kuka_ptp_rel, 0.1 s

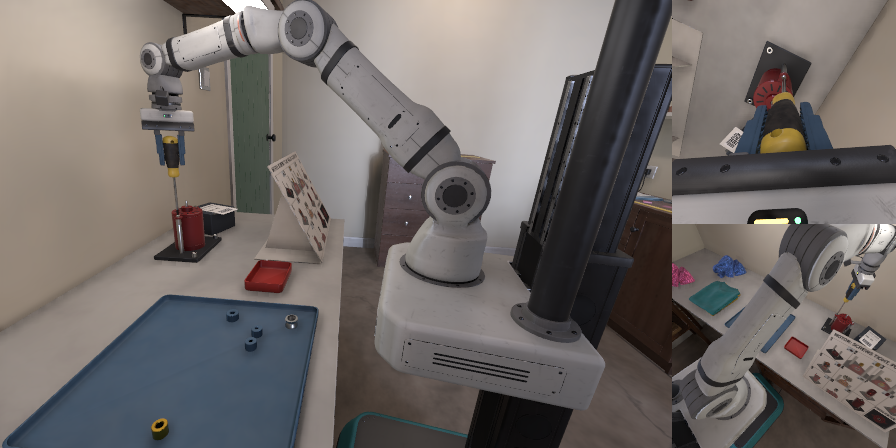R joints 6 44 59 0 77 -137, 731 -76 1046, 0 0 -100, 76 65 0, 33. Torso joints 484. Base. Camera 156 613 1164, 19 -93 -31, -97 -22 6

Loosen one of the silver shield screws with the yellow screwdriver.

GRIP(24.1)
